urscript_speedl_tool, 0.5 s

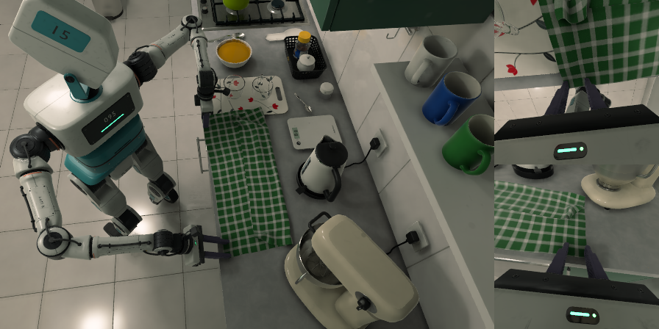R -10 1218 352, 76 64 11, 15 0 -99, 40. L -122 1223 930, -7 100 -1, 20 0 -98, 40. Camera 1237, 5 86 50, 100 -5 0

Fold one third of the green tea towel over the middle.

speedl(in_tool([0.000, -0.016, 0.000, 0.00, 0.00, 0.01]), a=5) # right
rq_move(214) # right
speedl(in_tool([-0.001, 0.019, 0.000, -0.01, 0.01, 0.00]), a=5) # left
rq_move(215) # left
